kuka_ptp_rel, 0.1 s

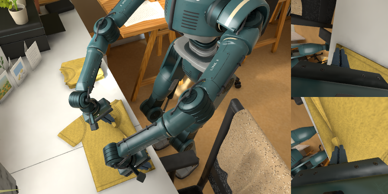R joints 63 -4 -90 33 -84 88 -42, 449 -4 32, -48 10 -87, 85 -19 -49, 3. L joints 71 20 -115 45 108 -89 -78, 448 254 27, -55 11 -83, 81 -16 -56, 3. Torso joints 429. Base. Camera 725 610 931, -40 -53 -75, -81 59 1

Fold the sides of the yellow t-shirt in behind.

R: PTP_REL {A1 -0.10, A2 0.15, A3 -0.03, A4 0.14, A5 -0.02, A6 -0.11, A7 -0.04}
R: GRIP(0.8)
L: PTP_REL {A1 0.02, A2 0.00, A3 -0.01, A4 0.05, A5 0.00, A6 0.00, A7 0.06}
L: GRIP(1.5)
